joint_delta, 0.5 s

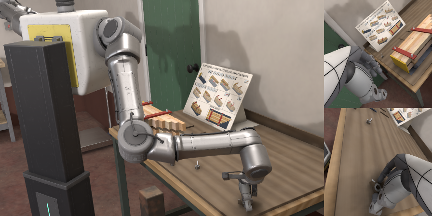R joints -37 28 48 93 82 -82 -82, 89 -653 17, 0 0 -100, 88 48 0, 17, tips 16 28 122, 18 74 124, 7 47 80, -11 43 71. L joints 86 95 -102 126 105 -29 -11, 521 338 315, -7 -7 -100, -66 75 0, 40, tips 14 -23 135, 24 -79 136, 6 -79 135, -11 -79 132. Torso joints 888. Base. Camera -938 -1058 716, 78 54 -31, 54 -84 -8

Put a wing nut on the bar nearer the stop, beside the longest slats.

R501500499498499501498486t502510500i501491500m500500500r500500501 L500500500500499500501501t500500500i500500500m500501500 B500500500
